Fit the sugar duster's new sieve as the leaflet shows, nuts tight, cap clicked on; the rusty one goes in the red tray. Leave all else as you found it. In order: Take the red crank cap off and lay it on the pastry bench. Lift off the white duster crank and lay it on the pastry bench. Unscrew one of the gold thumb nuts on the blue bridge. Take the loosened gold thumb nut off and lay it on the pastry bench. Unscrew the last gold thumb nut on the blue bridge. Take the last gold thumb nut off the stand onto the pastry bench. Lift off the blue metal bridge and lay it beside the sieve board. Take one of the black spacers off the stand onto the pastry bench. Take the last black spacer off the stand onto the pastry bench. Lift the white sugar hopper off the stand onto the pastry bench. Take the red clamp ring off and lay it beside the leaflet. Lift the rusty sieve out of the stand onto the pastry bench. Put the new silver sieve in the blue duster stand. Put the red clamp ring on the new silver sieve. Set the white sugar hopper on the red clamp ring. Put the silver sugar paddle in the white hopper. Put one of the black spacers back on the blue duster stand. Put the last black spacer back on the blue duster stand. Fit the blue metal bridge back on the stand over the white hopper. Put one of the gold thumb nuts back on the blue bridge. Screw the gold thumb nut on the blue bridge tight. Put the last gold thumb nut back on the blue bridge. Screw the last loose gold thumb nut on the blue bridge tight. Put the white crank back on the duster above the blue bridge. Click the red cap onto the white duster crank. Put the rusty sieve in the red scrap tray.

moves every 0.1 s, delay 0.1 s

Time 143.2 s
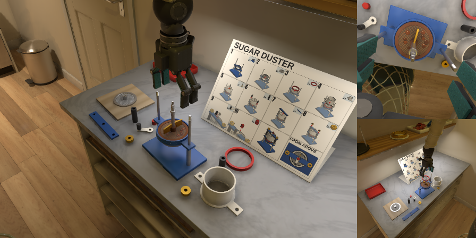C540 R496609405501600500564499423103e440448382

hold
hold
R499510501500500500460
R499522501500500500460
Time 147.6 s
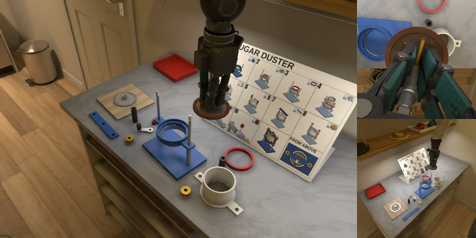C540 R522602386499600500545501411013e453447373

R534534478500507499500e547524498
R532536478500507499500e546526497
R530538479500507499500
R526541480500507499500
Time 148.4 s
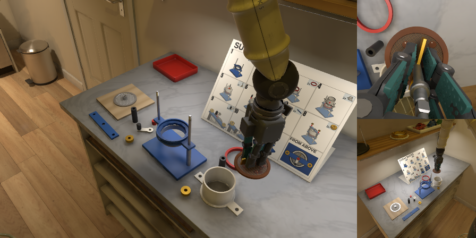C540 R550638367499600500524500403013e495475369

R515548490500505499500
R510540495501504499500
R504531499501503499500
R500520501
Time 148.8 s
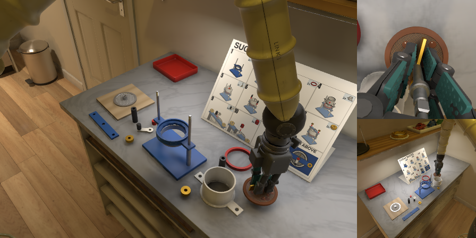C540 R556657363500600500518500402013e508490366

R499511502
R499504502
hold
hold
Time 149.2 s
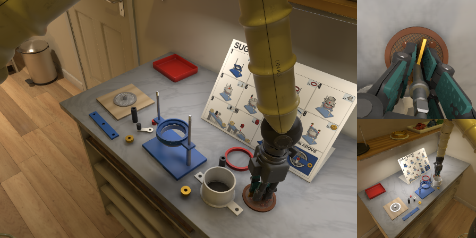C540 R556662364500600500517500402013e510493366

R499499500500500500531
hold
hold
hold
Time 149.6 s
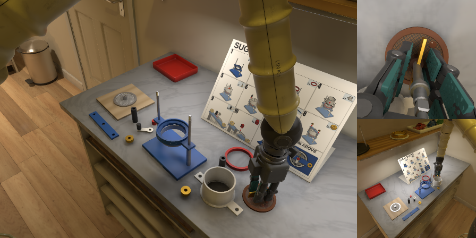C540 R556662364500600500517500402044e510493366

R499498500
R499489500e493493505
R499478500e487485506
R500471502e484480504
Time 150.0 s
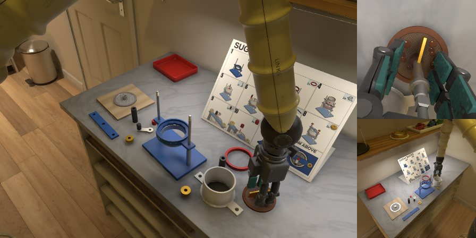C540 R556659364500600500517500402044e507489368

R500469502
R500469501
R500470500
R500469500
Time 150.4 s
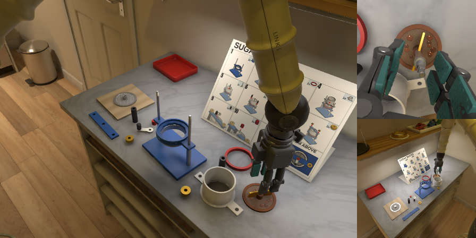C540 R556647364500600500517500402044e501482368

R499469500
R492472506
R484476514499501500500
R476478524499502500500
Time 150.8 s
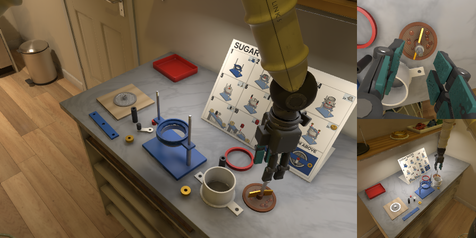C540 R555634365500600501517501402044e493473369

R470478531500502500500
R465480534500502501500
R463482535500502501500e460487525
R462484536500502500500e458488525
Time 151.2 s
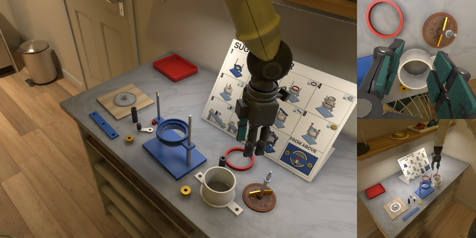C540 R541624379500600500514500401044e474464381

R462485536500502500500e458489522
R463485536e458490520
R463486537500502501500e457493520
R463487538500503501500e457495519
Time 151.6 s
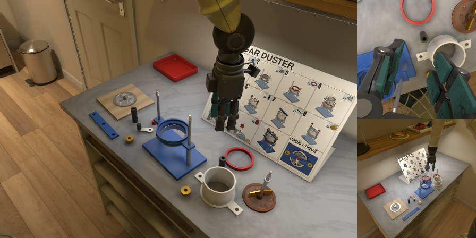C540 R527618393501600500512500401044e460461388

R463489538e457496518
R463490537501502501500e458498517
R463491536501502500500e458499515
R463493536500502500500
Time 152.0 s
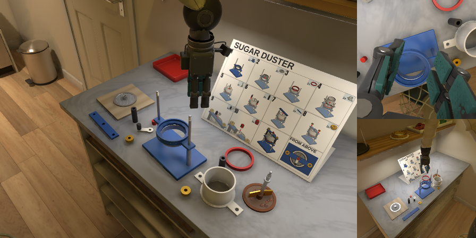C540 R511613410500600500508500400044e440459397

R464495536500503501500
R464497537
R463498537501502500500
R462499536501503500500e468504507
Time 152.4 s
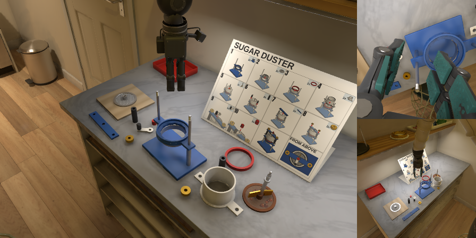C540 R494611428500600500504500400044e418461405

R463499535500503501500e483498499
R464501536500502501500e497494494
R465504536501502500500e498496497
R465508536501502500500e497501502
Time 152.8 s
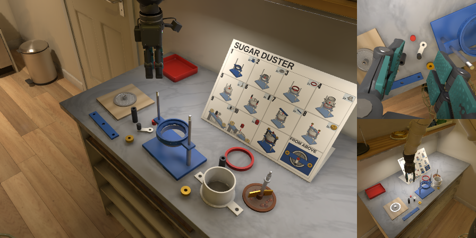C540 R480611442500600499501499400044e413461405

R464511535500502501500e498505505
R463516535500502501500e499510509
R465521534501502500500e501513512
R468526531501502500500e506515514
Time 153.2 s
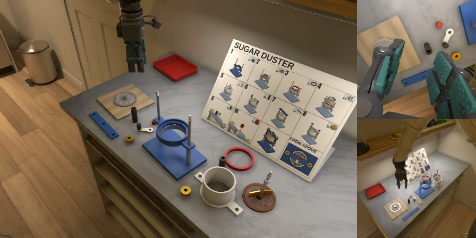C540 R462617460500600499497499400044e410465409

R471531527501502501500e506520518
R476537524501502501500e502526522
R480542520501502500500e500531525
R485546515501502500500
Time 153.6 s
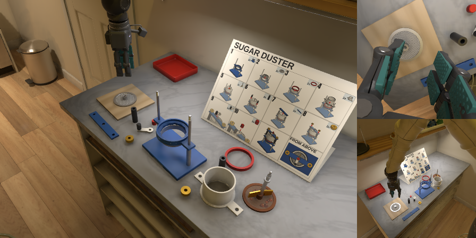C540 R452629470500600499494499400044e410473416

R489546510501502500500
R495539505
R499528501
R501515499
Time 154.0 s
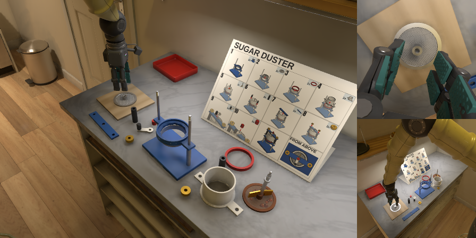C540 R447650476500600500492500400044e412489427

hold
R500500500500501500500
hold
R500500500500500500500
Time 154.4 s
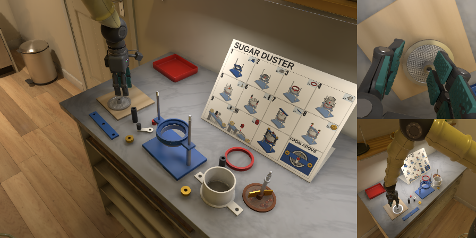C540 R447652475500600500491500400044e413490427

R500499498
R495500491
R489501484
R489508484
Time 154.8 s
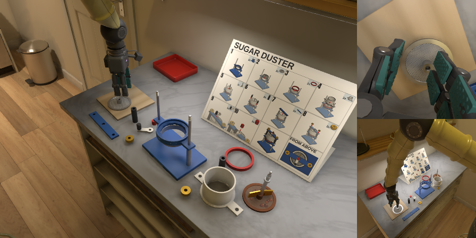C540 R445653473500600500491500400044e412488427

R493516488
R497520494
R500517499
R500510500
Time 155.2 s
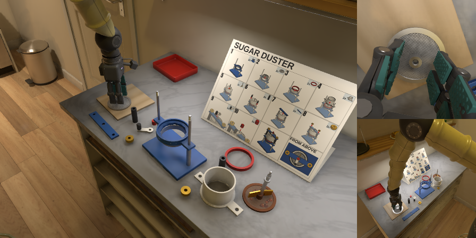C540 R443659469500600500491500400044e414492429

hold
hold
hold
R500500500500500500464
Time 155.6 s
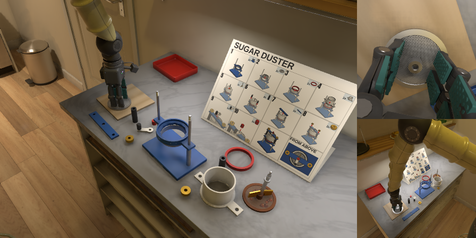C540 R443661469500600500491500400044e415493429

hold
hold
hold
R500499500
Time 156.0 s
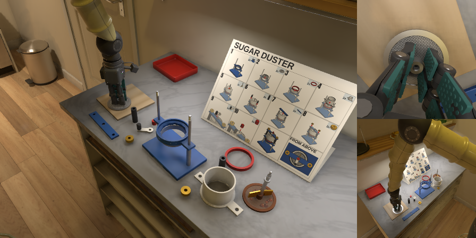C540 R443661469500600500491500400015e415493429

R500495501
R500489501
R499481500
R499475499
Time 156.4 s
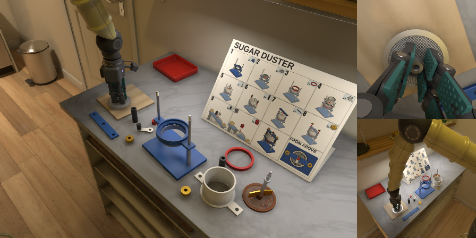C540 R443658469500600500491500400013e413489427

R499477499
R500482500
R500491501
R500497501
